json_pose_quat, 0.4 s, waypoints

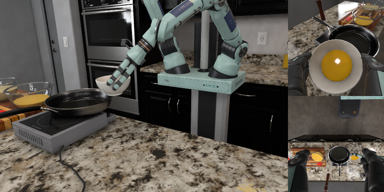R 516 -300 1502, 16 -1 -99, 7 100 0, 152, tips 0 -92 177, 15 90 178, -15 90 178. L 819 -62 1143, 50 -53 -69, -74 -67 -2, 142, tips 0 82 179, 15 -83 179, -15 -83 179. Camera 1535 627 1371, -77 -57 -30, -59 81 -4
{"right": {"position": [0.516, -0.300, 1.502], "rotation": [0.082, 0.033, 0.996, -0.004], "gripper": 0.152, "thumb": [0.000, -0.092, 0.177], "index": [0.015, 0.090, 0.178], "middle": [-0.015, 0.090, 0.178]}, "left": {"position": [0.819, -0.062, 1.143], "rotation": [0.151, 0.840, -0.376, 0.362], "gripper": 0.142, "thumb": [0.000, 0.082, 0.179], "index": [0.015, -0.083, 0.179], "middle": [-0.015, -0.083, 0.179]}}

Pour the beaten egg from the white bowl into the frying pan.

{"right": {"position": [0.518, -0.324, 1.506], "rotation": [0.102, 0.041, 0.994, -0.006]}, "left": {"position": [0.820, -0.098, 1.145], "rotation": [0.118, 0.838, -0.398, 0.353], "gripper": 0.127, "thumb": [0.000, 0.058, 0.183], "index": [0.015, -0.061, 0.183], "middle": [-0.015, -0.062, 0.184]}}
